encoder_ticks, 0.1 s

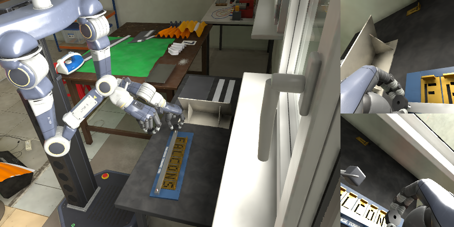R joints -13 6 -18 122 -18 -88 24, 421 -73 924, 12 1 -99, 99 3 12, 21, tips 15 27 124, 24 63 125, 6 63 125, -10 43 56, -22 42 51. L joints -14 2 -10 96 -32 -79 61, 445 149 775, 1 0 -100, -81 -59 -1, 21, tips 15 -29 124, 24 -64 126, 6 -65 126, -10 -43 56, -22 -42 51. Torso joints 598. Base. Camera 794 -834 1579, -29 77 -57, 95 30 -7
1896,2112,1848,3437,1838,1050,2319,21,15,27,124,24,63,125,6,63,125,-10,43,56,-22,42,51,1890,2075,1929,3142,1684,1144,2741,21,15,-29,124,24,-64,126,6,-65,126,-10,-43,56,-22,-42,51,598,0,0,2048

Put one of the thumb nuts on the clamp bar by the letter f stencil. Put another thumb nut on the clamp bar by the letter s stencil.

1895,2111,1848,3437,1838,1050,2319,6,16,38,121,23,57,123,6,58,123,-10,43,56,-21,41,52,1890,2076,1929,3142,1686,1143,2739,6,16,-38,122,23,-58,124,6,-60,125,-10,-43,56,-22,-42,51,598,0,0,2048
